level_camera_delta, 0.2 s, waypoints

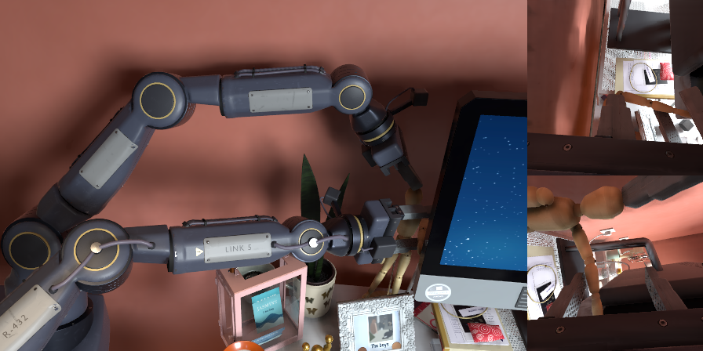R 276 554 655, 96 12 25, 14 -99 -9, 70. L 276 516 741, 60 80 -7, -12 0 -99, 0. Camera 1597, 0 56 83, 100 0 0

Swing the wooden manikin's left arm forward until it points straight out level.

R500500500500500500500 L500502500500500501501
